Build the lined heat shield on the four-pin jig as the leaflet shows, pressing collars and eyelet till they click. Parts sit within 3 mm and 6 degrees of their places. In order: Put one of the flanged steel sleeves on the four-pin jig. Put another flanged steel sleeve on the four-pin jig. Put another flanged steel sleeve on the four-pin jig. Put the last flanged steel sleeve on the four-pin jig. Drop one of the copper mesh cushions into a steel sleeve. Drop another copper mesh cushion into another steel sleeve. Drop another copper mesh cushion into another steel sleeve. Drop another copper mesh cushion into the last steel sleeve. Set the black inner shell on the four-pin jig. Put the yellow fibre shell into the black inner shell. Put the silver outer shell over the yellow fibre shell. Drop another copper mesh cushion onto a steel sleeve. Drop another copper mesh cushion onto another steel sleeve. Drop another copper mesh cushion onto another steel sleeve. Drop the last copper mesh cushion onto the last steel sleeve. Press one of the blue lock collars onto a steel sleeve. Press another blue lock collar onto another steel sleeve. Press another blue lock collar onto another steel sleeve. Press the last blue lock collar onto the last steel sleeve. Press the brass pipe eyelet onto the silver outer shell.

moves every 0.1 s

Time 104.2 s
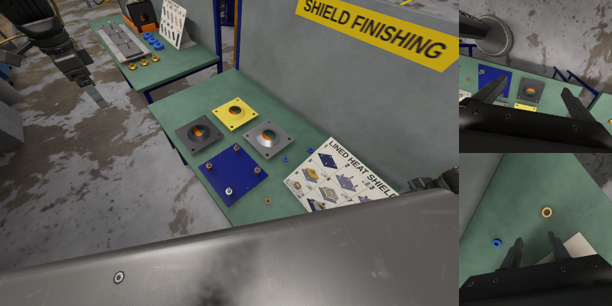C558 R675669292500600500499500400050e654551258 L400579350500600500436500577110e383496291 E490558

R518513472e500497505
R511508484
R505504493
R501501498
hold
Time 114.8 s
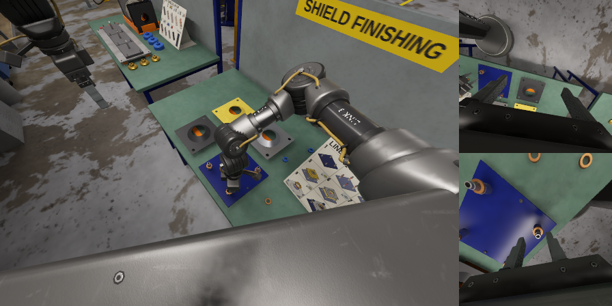C558 R500664312500600500499500400042e548565341 L400579350500600500436500577110e384496291 E490558

R551475510
R554477511
R553477511e557475499
R550478510500500500500e557476495
R539482507e548481494
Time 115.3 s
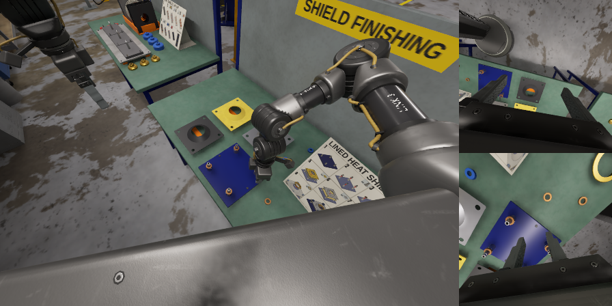C558 R528650317500600500499500400042e576553341 L400579350500600500436500577110e383496290 E490558

R528488504e532487493
R515493503e516491496
Re505497499
hold
hold
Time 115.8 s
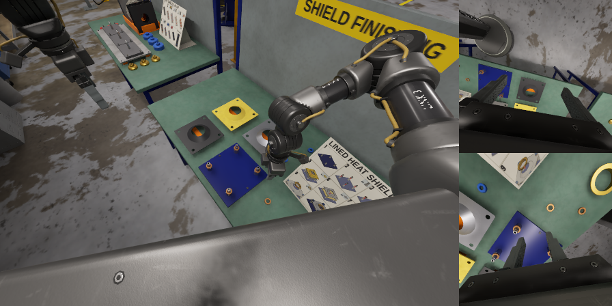C558 R536647318500600500499500400042e585550339 L400579350500600500436500577110e383496291 E490558

hold
hold
B500500496
B500500491
B500500485
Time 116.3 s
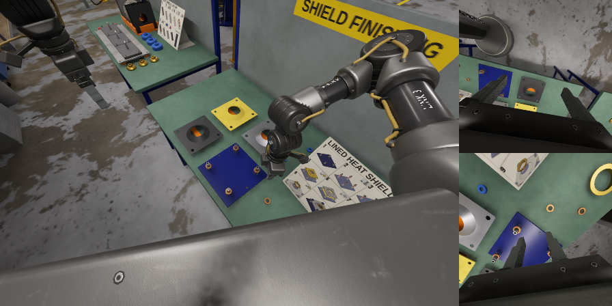C558 R536647319500600500499500400042e585550339 L400579350500600500436500577110e384496291 E490558

B500500481
B500500476
L502500500 B500500472
B500500468
R501500500 B500500463
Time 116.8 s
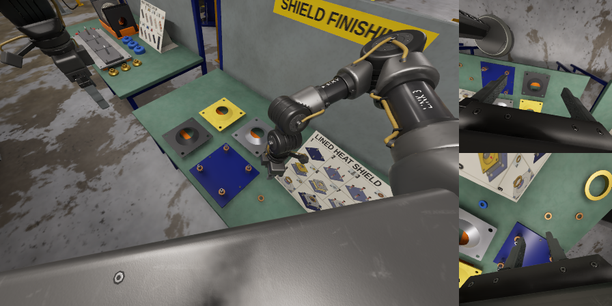C558 R536647319500600500499500400042e587550338 L400579350500600500436500577110e385497292 E490558

B500500458
L501499501 B500500454
B500500451
R501500499 B500500447
B500500443
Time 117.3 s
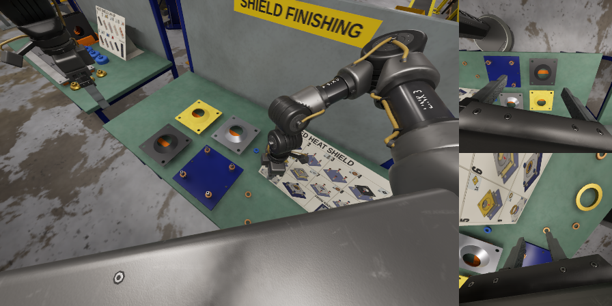C558 R536647318500600500499500400042e585550339 L400579350500600500436500577110e384497291 E490558

B500500438
B500500435
B500500432
L502500500 B500500431
R501499500 B500500427
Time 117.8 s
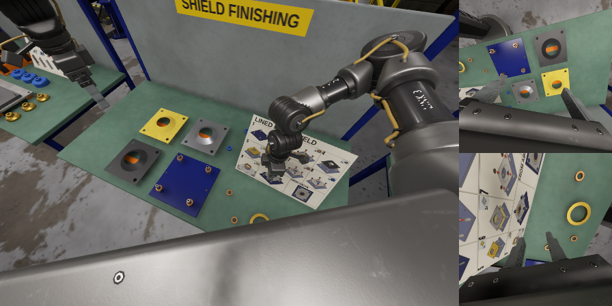C558 R536647318500600500499500400042e589550337 L401579350500600500436500577110e386497294 E490558

B500500425
B500500422
B500500420
B500500419
B500500418
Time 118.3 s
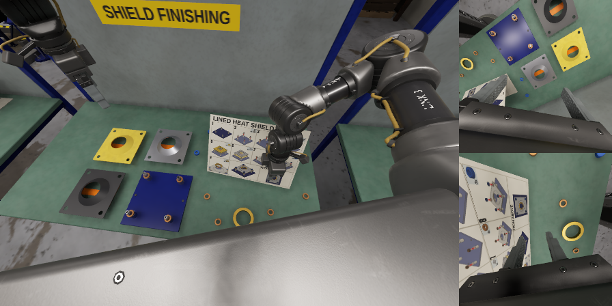C558 R536647318500600500499500400042e589549336 L401579350500600500436500577110e386497294 E490558

R500500499 B500500415
B500500414
B500500413
B500500413
B500500413
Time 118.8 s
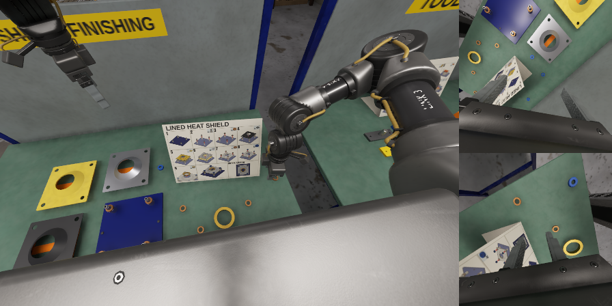C558 R536647318500600500499500400042e586550339 L401579350500600500436500577110e384497291 E490558

B500500413
B500500413
B500500414
L500499499 B500500414
B500500415
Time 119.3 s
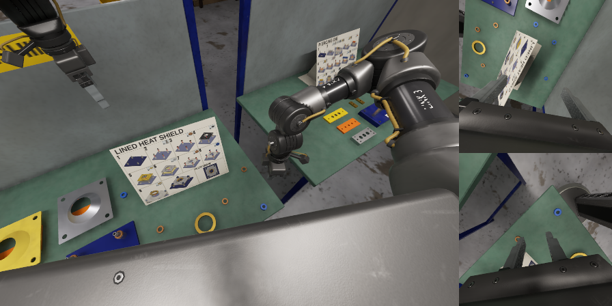C558 R536647318500600500499500400042e586550339 L401579350500600500436500577110e384497291 E490558

B500500415
B500500418
B500500419
B500500422
B500500425
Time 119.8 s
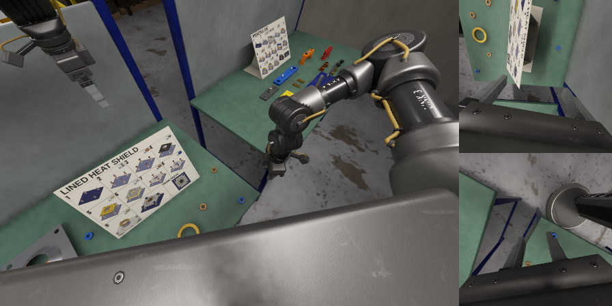C558 R536647318500600500499500400042e589550336 L401579350500600500436500577110e386497294 E490558

B500500426
B500500429
B500500432
B500500436
B500500439
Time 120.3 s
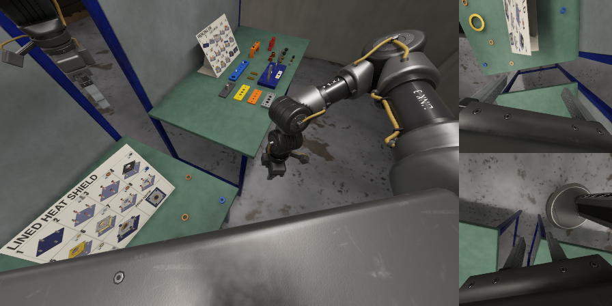C558 R536647318500600500499500400042e586550339 L401579350500600500436500577110e384497291 E490558

L499500499 B500500442
B500500447
L499500499 B500500450
B500500454
B500500458
